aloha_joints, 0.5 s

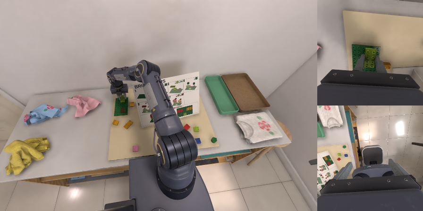R joints -32 28 22 77 -22 94 55, 375 32 485, 0 0 -100, 0 -100 0, 110. L joints 103 62 -35 51 46 60 -47, -198 720 52, 0 0 -100, 100 -2 0, 31. Torso joints 589. Base. Head 82 55. Camera -19 74 832, 8 57 -82, 99 -14 0
[1.792, 1.076, -0.608, 0.885, 0.804, 1.052, -0.819, 0.28, -0.555, 0.491, 0.387, 1.336, -0.387, 1.635, 0.957, 1.00, 0.589, 0.000, 0.000, 0.000, 1.430, 0.961]

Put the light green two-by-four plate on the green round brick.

[1.788, 1.080, -0.605, 0.891, 0.805, 1.043, -0.820, 0.01, -0.555, 0.492, 0.387, 1.335, -0.387, 1.635, 0.957, 1.00, 0.589, 0.000, 0.000, 0.000, 1.430, 0.961]
